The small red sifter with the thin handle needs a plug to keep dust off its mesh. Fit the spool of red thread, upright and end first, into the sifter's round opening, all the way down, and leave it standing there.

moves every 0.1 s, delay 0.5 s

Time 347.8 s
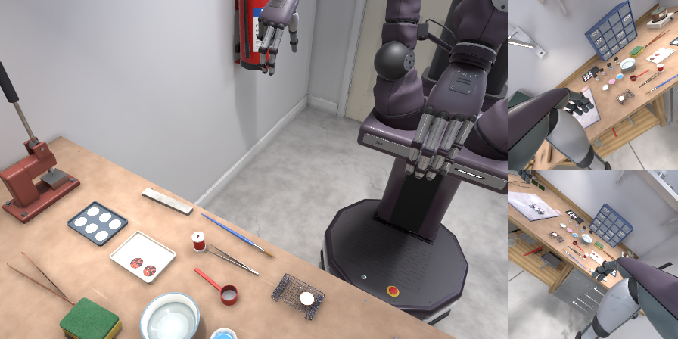C542 R515604472501600500446501416114t515475637i524609641m506609641r492531576l477531566e603543545 L574604381500600500554500584114t515524637i521391641m504391641r487390636l472389618e681546423

R494501486i500488500m500488500
R491503482500502500500i500488500m500488500
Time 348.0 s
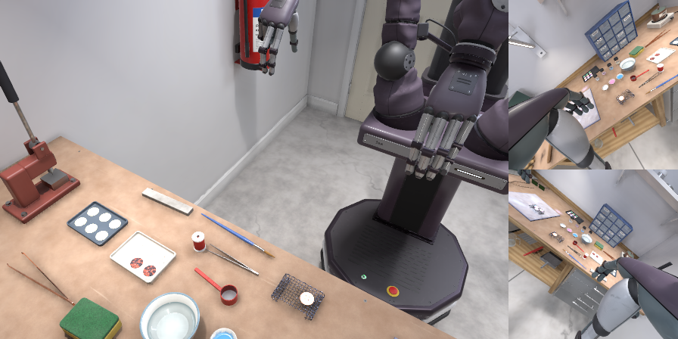C542 R515604472501600500446501416114t515476637i524608641m506609641r491532571l478531565e603543545 L574604381500600500554500584114t515524637i521391641m504391641r487390636l472389618e681546423

R488505477t500504498i500488500m500488500
R486507473500502501500t500509499i500489500m500489500
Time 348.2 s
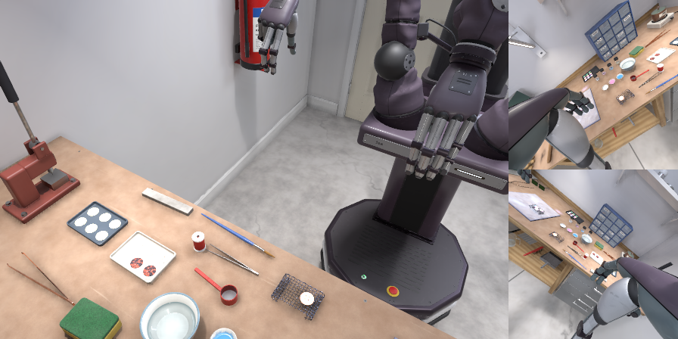C542 R514605471501600500446501416098t515485639i524598641m506598641r491532570l478531563e603543545 L574604381500600500554500584114t515524637i521391641m504391641r487390636l472389618e681546423

R484509469500502501500t500511500i500495500m500495500
R482510467499503501500t500511500i500496500m500497500
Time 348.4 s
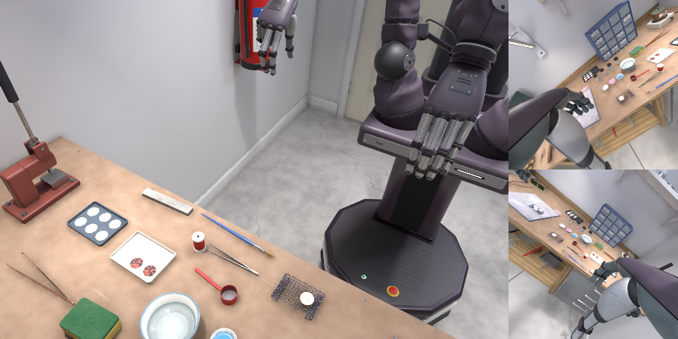C542 R513605469501600500446501416084t515493643i524591641m506591641r491532570l478531563e601543544 L574604381500600500554500584114t515524637i521391641m504391641r487390636l472389618e681546423

R481511466499503500500t500501500m500498499l500501499
R480512464499503500500t500509500i499492499m500492498r500500497l500501498
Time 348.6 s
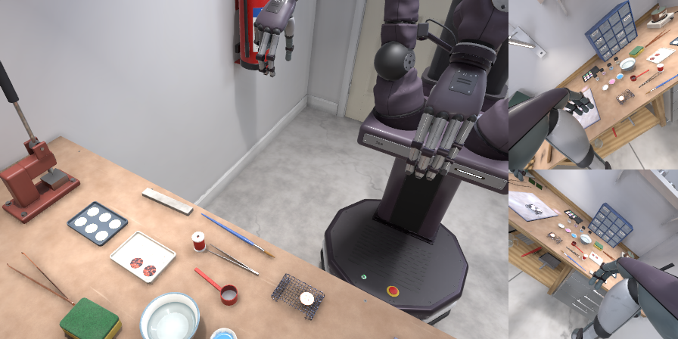C542 R512605466501600501445501416076t515493640i524584641m506584641r491532570l478531563e599542542 L574604381500600500554500584114t515524637i521391641m504391641r487390636l472389618e681546423

R481512460500503500500t500502500i500500499m500499500r499500500l499500500
R481513458500503501500t500503500i500501500r500500501l500500501
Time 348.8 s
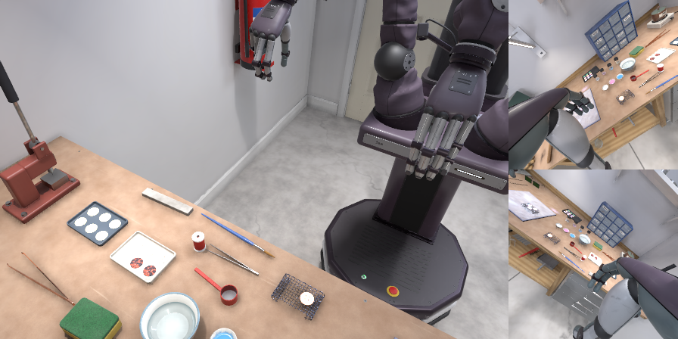C542 R509607461501600501444501417062t515499640i524576641m506576641r491532570l478531563e595541539 L574604381500600500554500584114t515524637i521391641m504391641r487390636l472389618e681546423

R480514456500503501500l500500501
R479515455499503501500
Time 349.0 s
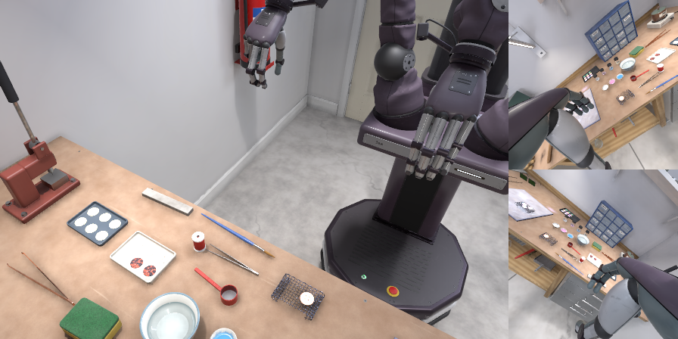C542 R505609455501600500443501418055t515506640i524575641m506576641r491532570l478531563e590541535 L574604381500600500554500584114t515524637i521391641m504391641r487390636l472389618e681546423

R478517453499504501500t500501500
R478517453499504501500
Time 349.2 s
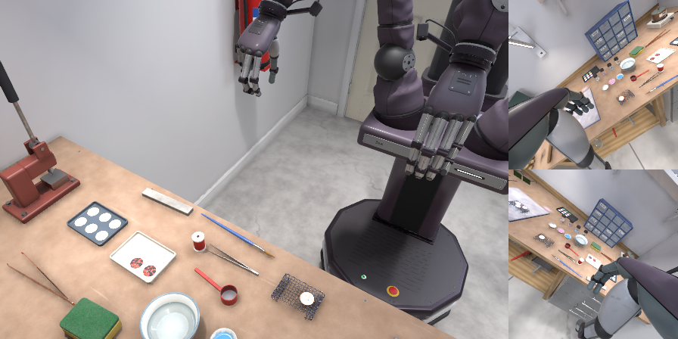C542 R501611448501600500441501419048t515508640i523571640m506571639r491532569l478532562e585541531 L574604381500600500554500584114t515524637i521391641m504391641r487390636l472389618e681546423

R478518454
R478519455500503501500
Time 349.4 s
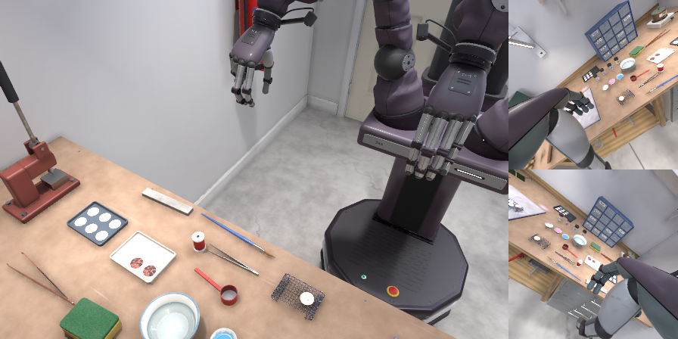C542 R498614441501600501440501420050t515509640i524574640m506574640r491532570l478532563e578542527 L574604381500600500554500584114t515524637i521391641m504391641r487390636l472389618e681546423

R477521456500504501500
R477522457499504501500
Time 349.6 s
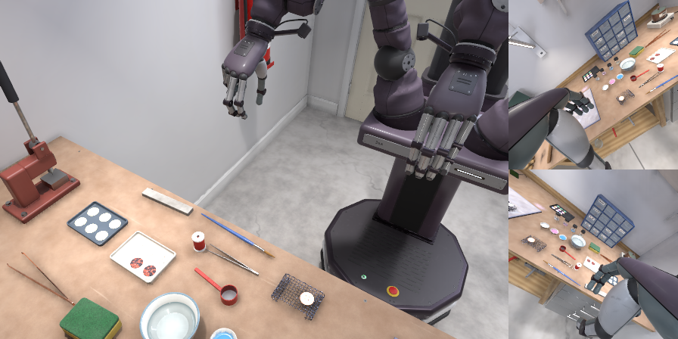C542 R493617430501600501438501422050t515509640i524574641m506574640r491532571l478532563e568544519 L574604381500600500554500584114t515524637i521391641m504391641r487390636l472389618e682546423

R478524459499504501500
R479525461499503501500
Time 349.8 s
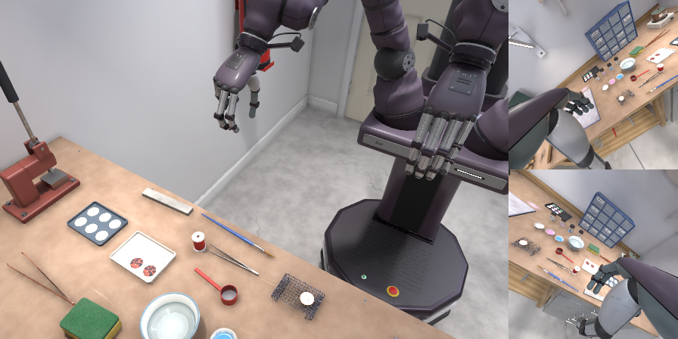C542 R490620424501600501436501423050t515510640i524574641m506574640r491532571l478532563e565546517 L574604381500600500554500584114t515524637i521391641m504391641r487390636l472389618e682546423

R481526462500503501500
R481526463500503501500
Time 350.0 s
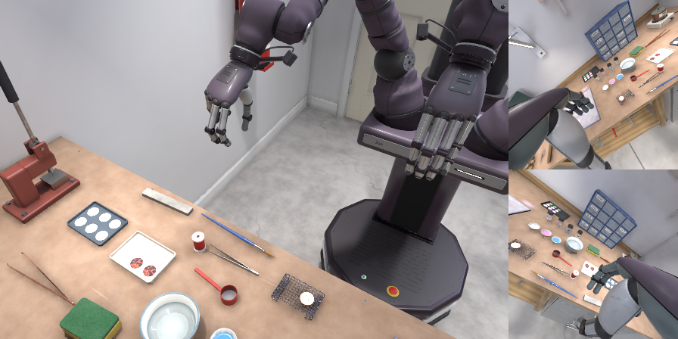C542 R485623416501600501435501424049t515510640i524574641m506574640r491532571l478532563e558549511 L574604381500600500554500584114t515524637i521391641m504391641r487390636l472389618e682546423

R483526466500503501500
R484527470499503501500
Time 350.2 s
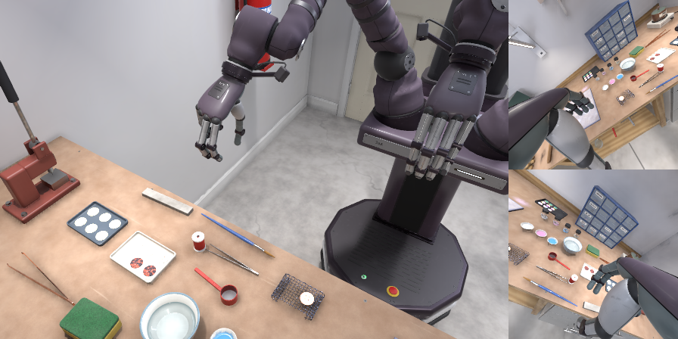C542 R481627408501600501433501426049t515510640i524574641m506574640r491532571l478532563e553553504 L574604381500600500554500584114t515524637i521391641m504391641r487390636l472389618e682546423

R486527475499503501500e486528473
R488527478
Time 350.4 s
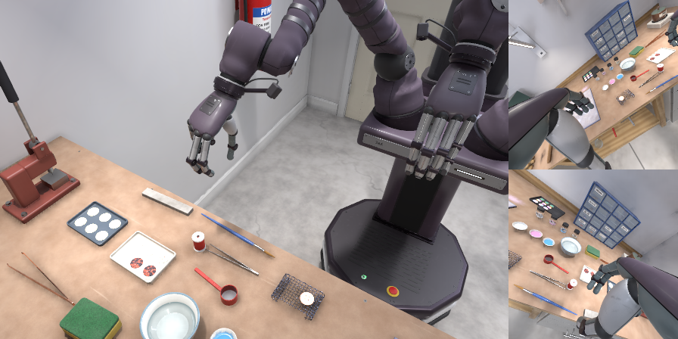C542 R477632402501600500432501427049t515510640i524574641m506574640r491532571l478532563e549557497 L574604381500600500554500584114t515524637i521391641m504391641r487390636l472389618e682546423

R490526481499502500500
R492524484500502500500
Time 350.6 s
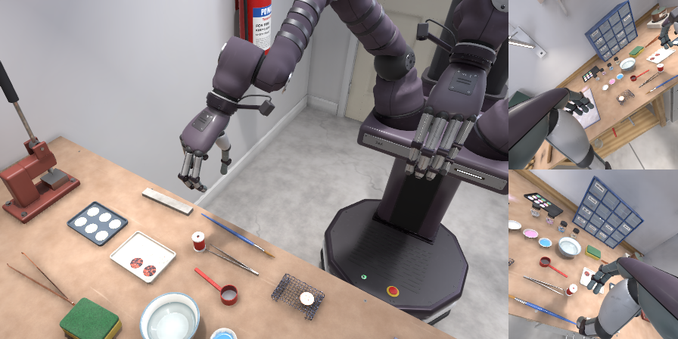C542 R474637395501600501430501428049t515510640i524574641m506574640r491532571l478532563e545562491 L574604381500600500554500584114t515524637i521391641m504391641r487390636l472389618e682546423

R494521489500502501500
R497518492
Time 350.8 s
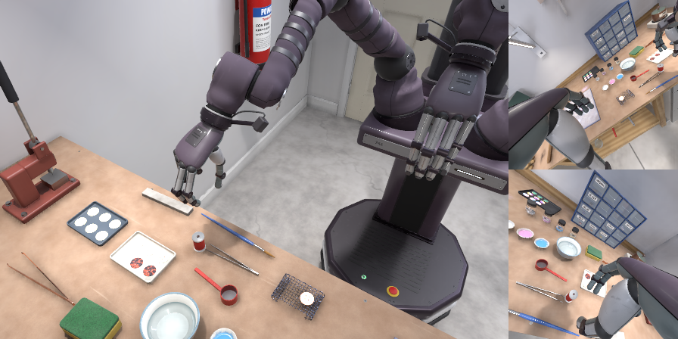C542 R471642390501600501429501429049t515510640i524574641m506574640r491532571l478532563e543567485 L574604381500600500554500584114t515524637i521391641m504391641r487390636l472389618e682546423

R499513495499501501500
R500508497
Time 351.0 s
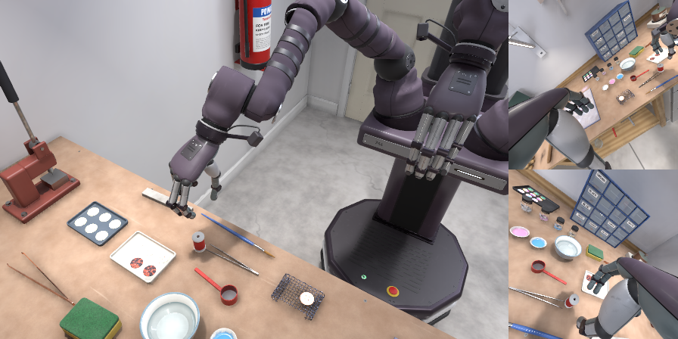C542 R468647386501600500428501430049t515510640i524574641m506574640r491532571l478532563e540572481 L574604381500600500554500584114t515524637i521391641m504391641r487390636l472389618e682546423

R500503499
R500501499
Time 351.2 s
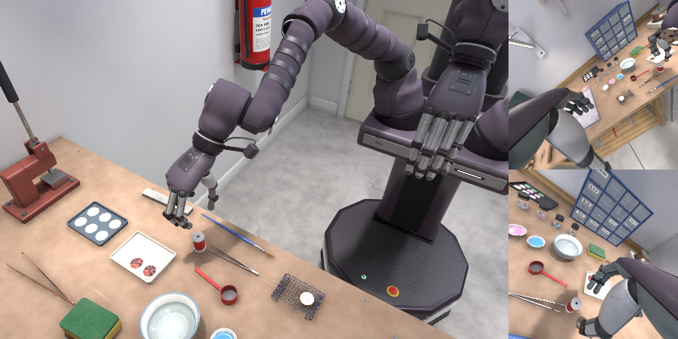C542 R467651383501600501427501431049t515510640i524574641m506574640r491532571l478532563e539576477 L574604381500600500554500584114t515524637i521391641m504391641r487390636l472389618e682546423

hold
R501499500
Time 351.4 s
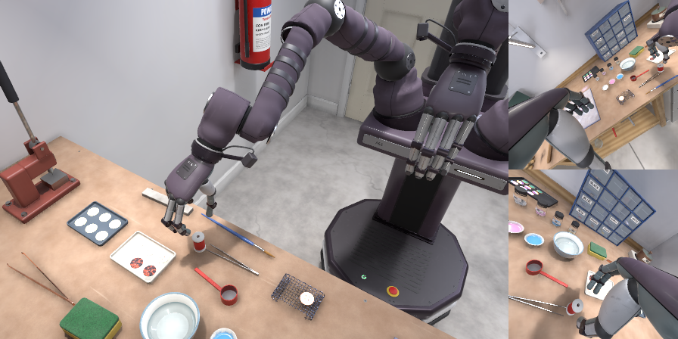C542 R466655382501600501427501432049t515510640i524574641m506574640r491532571l478532563e538578475 L574604381500600500554500584114t515524637i521391641m504391641r487390636l472389618e682546423

hold
hold
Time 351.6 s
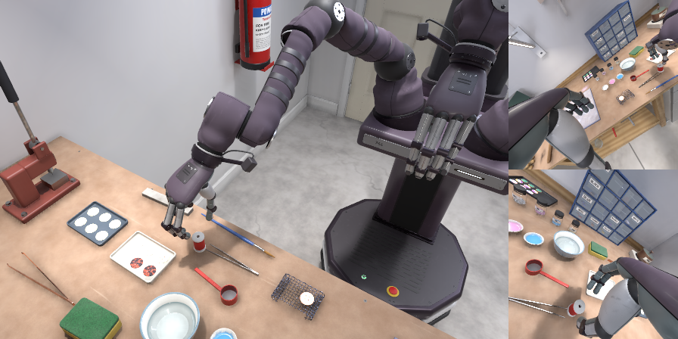C542 R466656381500600500427500432049t515510640i524574641m506574640r491532571l478532563e538579474 L574604381500600500554500584114t515524637i521391641m504391641r487390636l472389618e682546423

hold
hold
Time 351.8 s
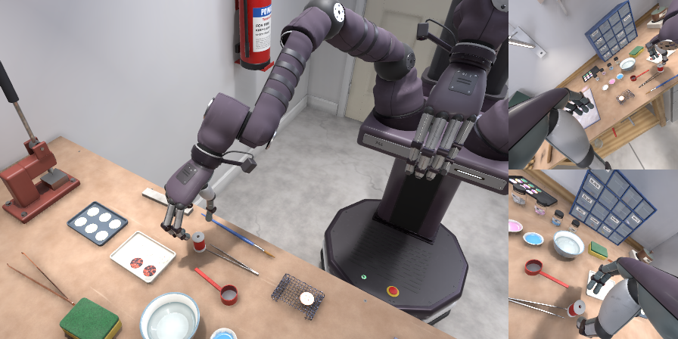C542 R466657381500600500427500432049t515510640i524574641m506574640r491532571l478532563e538579474 L574604381500600500554500584114t515524637i521391641m504391641r487390636l472389618e682546423

R502498501
R503497501
hold
R502498501
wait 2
R501500501
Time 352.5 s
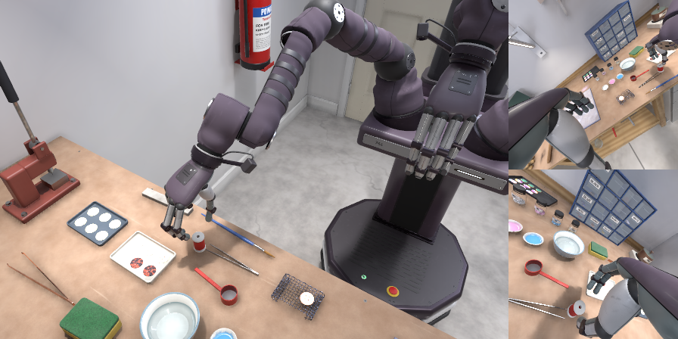C542 R466657381500600500427500432049t515510640i524574641m506574640r491532571l478532563e538579474 L574604381500600500554500584114t515524637i521391641m504391641r487390636l472389618e682546423

R501502501
R501506501
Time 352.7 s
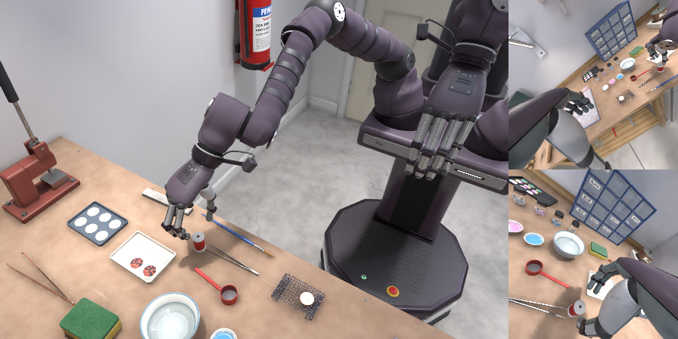C542 R466656381500600500427500432049t515510640i524574641m506574640r491532571l478532563e538579474 L574604381500600500554500584114t515524637i521391641m504391641r487390636l472389618e682546423

R500509501
R500512501
R500514501
R501515501
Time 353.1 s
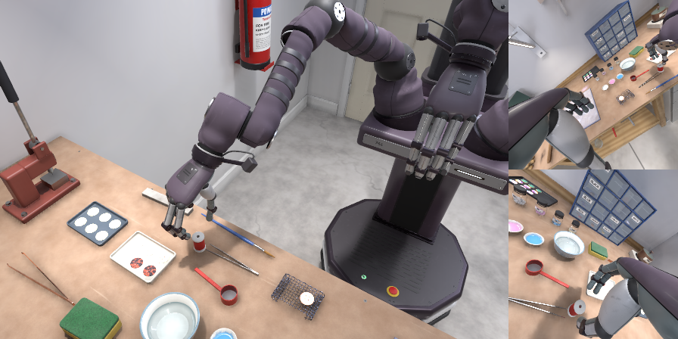C542 R466656381500600500427500432049t515510640i524574641m506574640r491532571l478532563e538579474 L574604381500600500554500584114t515524637i521391641m504391641r487390636l472389618e682546423

R502515501
R502513501
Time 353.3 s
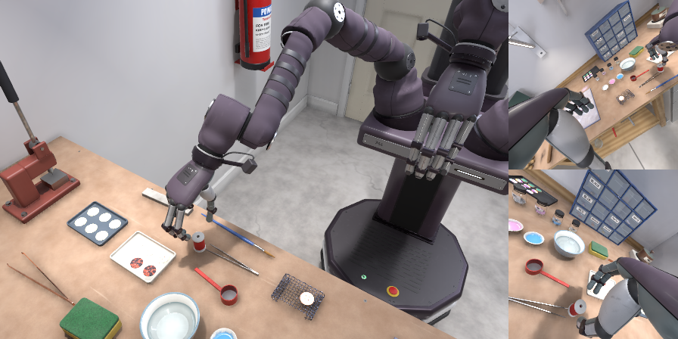C542 R466658381500600500427500432049t515510640i524574641m506574640r491532571l478532563e538579474 L574604381500600500554500584114t515524637i521391641m504391641r487390636l472389618e682546423

R501512501
R501509501
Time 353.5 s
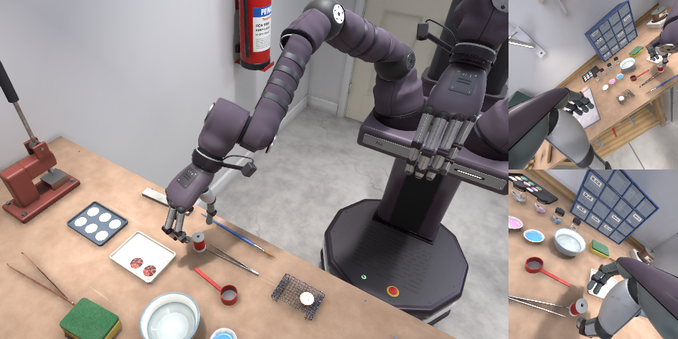C542 R466660381500600500427500432049t515510640i524574641m506574640r491532571l478532563e538580473 L574604381500600500554500584114t515524637i521391641m504391641r487390636l472389618e682546423

R501506500
hold
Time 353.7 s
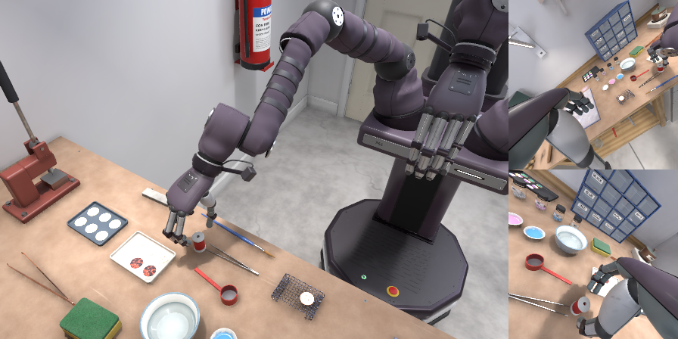C542 R466663381500600500427500432049t515510640i524574641m506574640r491532571l478532563e538581473 L574604381500600500554500584114t515524637i521391641m504391641r487390636l472389618e682546423

hold
R501499501
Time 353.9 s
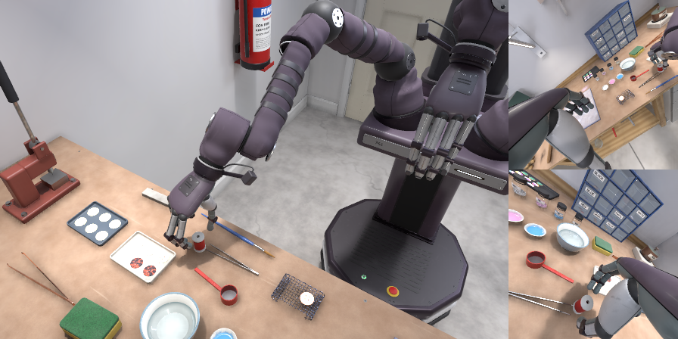C542 R466665381500600500427500432049t515510640i524574641m506574640r491532571l478532563e538581472 L574604381500600500554500584114t515524637i521391641m504391641r487390636l472389618e682546423

hold
hold
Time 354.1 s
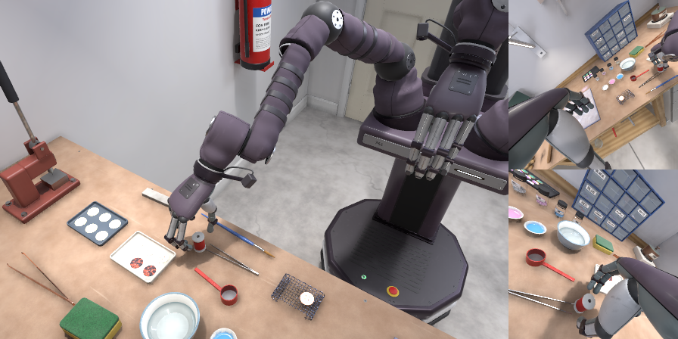C542 R466667381500600500427500432049t515510640i524574641m506574640r491532571l478532563e537582472 L574604381500600500554500584114t515524637i521391641m504391641r487390636l472389618e682546423

Rt500504500i500495500m500495500
hold
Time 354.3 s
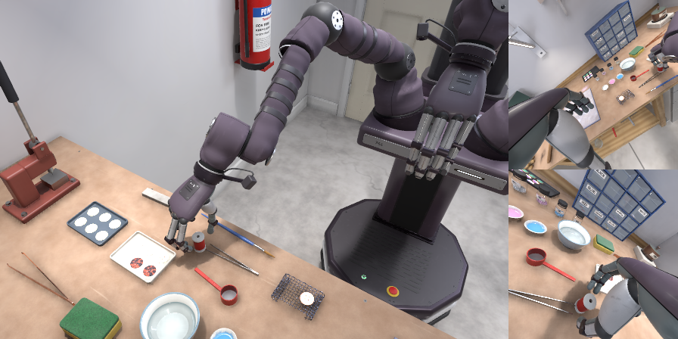C542 R466668381500600500427500432049t515510640i524574641m506574640r491532571l478532563e537582472 L574604381500600500554500584114t515524637i521391641m504391641r487390636l472389618e682546423

Ri500495500m500495500
Rt500502500i500495500m500495500
Ri500495500m500495500
Rt499504500i500495500m500495500
Rt499505500i500495500m500495500
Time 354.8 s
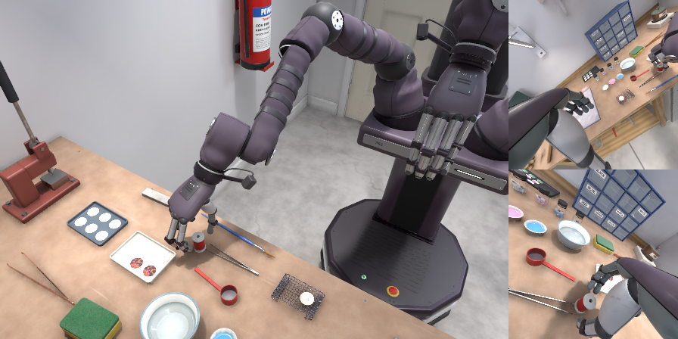C542 R466668381500600500427500432048t515510640i524573641m506573640r491532571l478532563e537582472 L574604381500600500554500584114t515524637i521391641m504391641r487390636l472389618e682546423

Rt500505500i500495500m500495500
Rt500505500i500495500m500495500
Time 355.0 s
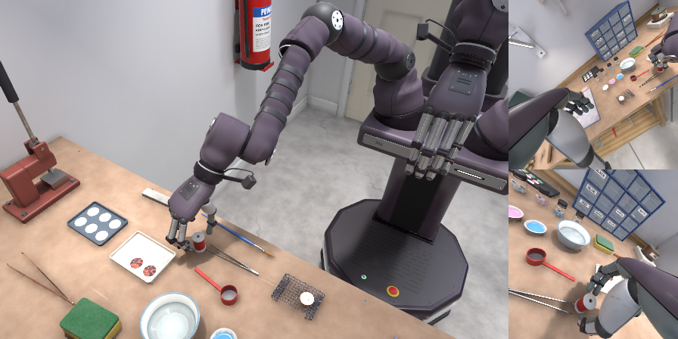C542 R466668381500600500427500432040t516513640i524569641m506569640r491532571l478532563e537582472 L574604381500600500554500584114t515524637i521391641m504391641r487390636l472389618e682546423

Rt500505500i500495500m500495500
Rt500505500i500495500m500495500
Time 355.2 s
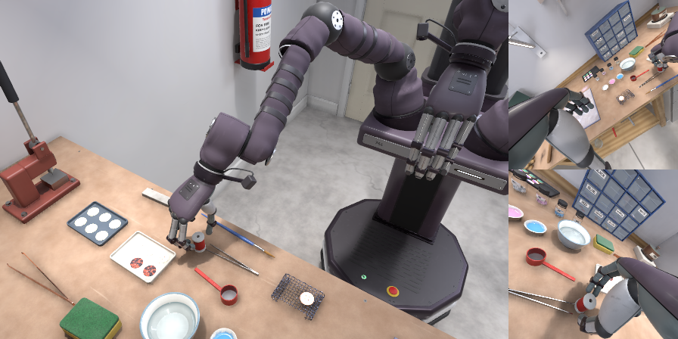C542 R466668381500600500427500432037t516514640i524566641m506566640r491532571l478532563e537582472 L574604381500600500554500584114t515524637i521391641m504391641r487390636l472389618e682546423

Rt500505500i500495500m500495500
Rt500506500i500494500m500495500
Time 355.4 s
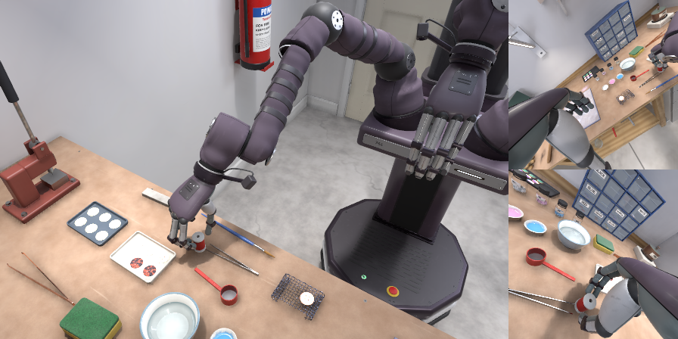C542 R466668381500600500427500432031t515517640i524563641m506563640r491532571l478532563e537582472 L574604381500600500554500584114t515524637i521391641m504391641r487390636l472389618e682546423

Rt500501500i500499500m500495500
Rm500495500
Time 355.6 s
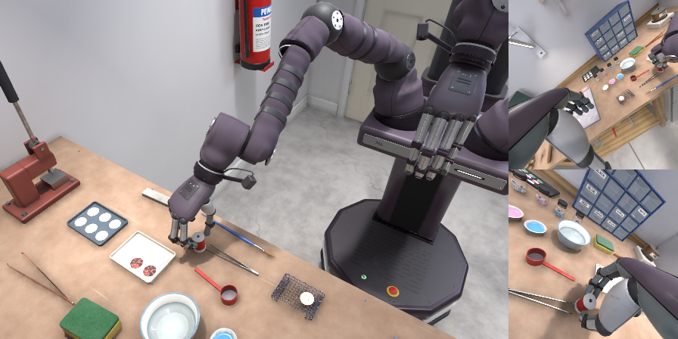C542 R466668381500600500427500432025t515519640i524560641m506560640r491532571l478532563e537582472 L574604381500600500554500584114t515524637i521391641m504391641r487390636l472389618e682546423

Rt500504499i499498499m500499499r500500499
Rt501510498i499495499m500499499r500500498l500500498
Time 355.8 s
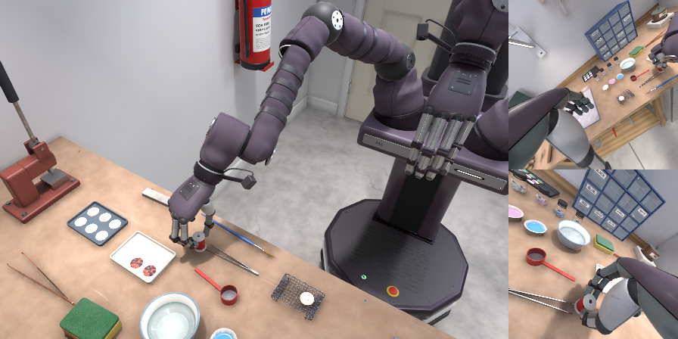C542 R466668381500600500427500432019t515522640i524557641m506557641r491532571l478532563e537582472 L574604381500600500554500584114t515524637i521391641m504391641r487390636l472389618e682546423

Rt500509498r500500496l500500497
Rt500506499r500500496l500500497
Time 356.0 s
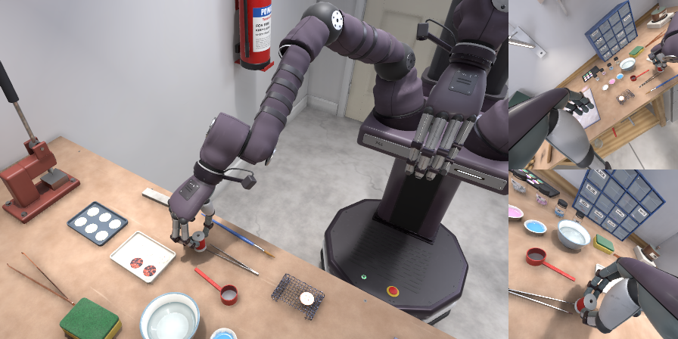C542 R466668381500600500427500432014t515525640i524554641m506554641r491532571l478532563e537582472 L574604381500600500554500584114t515524637i521391641m504391641r487390636l472389618e682546423

Rt500506499m500497498r500500496l500500497
Rt501507499i499495498r500501496l500501497
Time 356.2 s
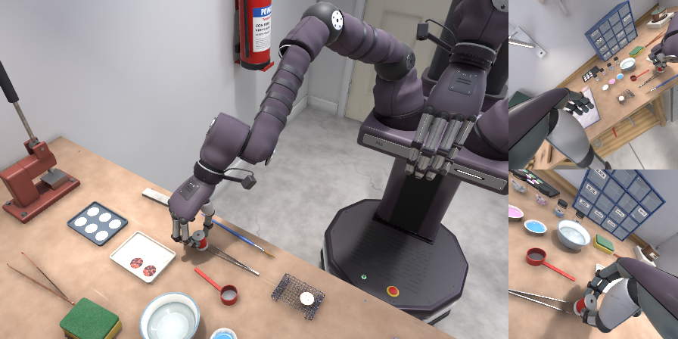C542 R466668381500600500427500432013t515524640i524554641m506551641r491532571l478532563e537582472 L574604381500600500554500584114t515524637i521391641m504391641r487390636l472389618e682546423

Rl500501497
Rr500501497l500501497
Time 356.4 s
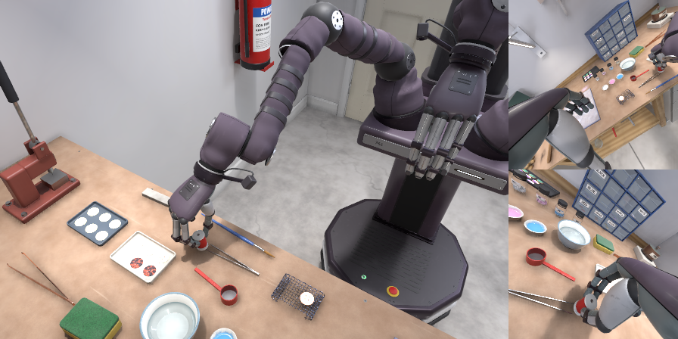C542 R466668381500600500427500432011t515526640i524553641m506552641r491532570l478532562e537582472 L574604381500600500554500584114t515524637i521391641m504391641r487390636l472389618e682546423

Rr500501497l500501497
R501498500t501508498r500501497
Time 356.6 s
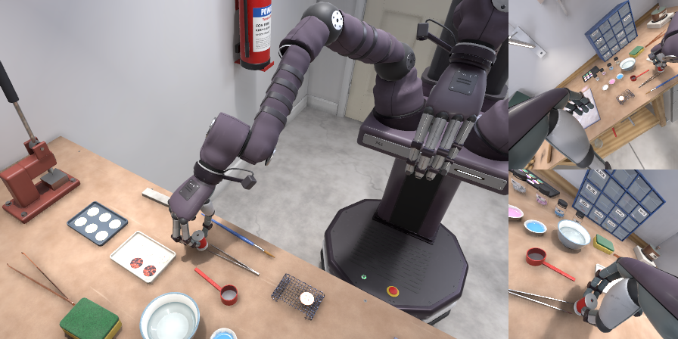C542 R466668381500600500427500432011t515527640i524553641m506552641r491532567l478532560e537582472 L574604381500600500554500584114t515524637i521391641m504391641r487390636l472389618e682546423

R501496500r500501497l500501498
R501493499i499495498r499501498l499501498
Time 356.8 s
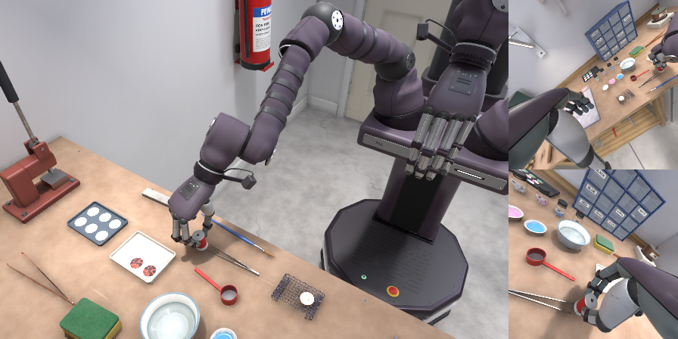C542 R466668381500600500427500432010t515527640i524553641m506552640r491533565l478532558e537582472 L574604381500600500554500584114t515524637i521391641m504391641r487390636l472389618e682546423

R501490499r499502498
R502486498l499501499
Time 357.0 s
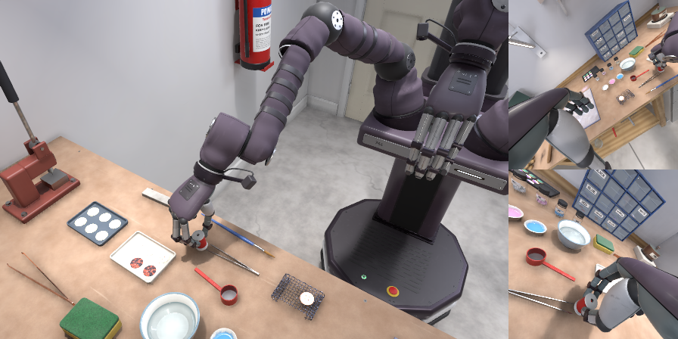C542 R466668381500600500427500432010t515527640i524552641m506552640r491533563l478533556e537582472 L574604381500600500554500584114t515524637i521391641m504391641r487390636l472389618e682546423

R504484496t501508498l500501499
R506481493
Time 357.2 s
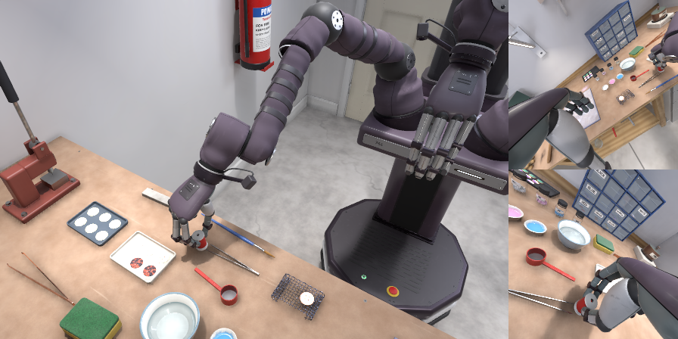C542 R466668381500600500427500432010t515527640i524552641m506552640r491534561l478534555e537582472 L574604381500600500554500584114t515524637i521391641m504391641r487390636l472389618e682546423

R508481491500500501500i498494498
R510481488t501509498m500496498
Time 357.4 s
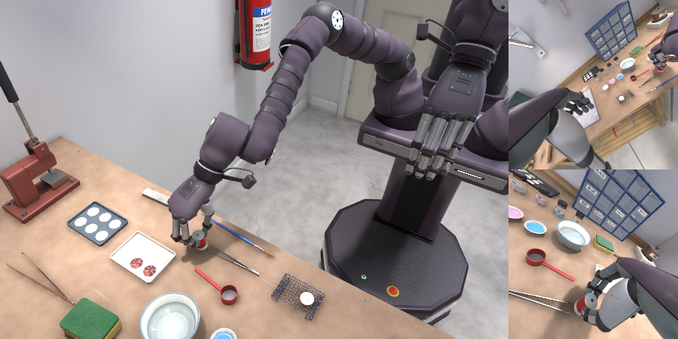C542 R466667381500600500427500432010t515527640i524552641m506552640r491535559l478534553e537582472 L574604381500600500554500584114t515524637i521391641m504391641r487390636l472389618e682546423

R511482484499500502500
R513484481499500502500i499494497
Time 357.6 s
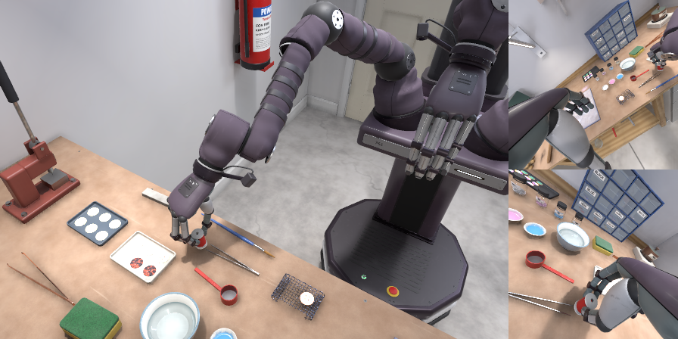C542 R466665381500600500427500432010t515527640i524552641m506552640r490536558l477535553e538582472 L574604381500600500554500584114t515524637i521391641m504391641r487390636l472389618e682546423

R515487478499500502500
R517490476499500503500e507504486
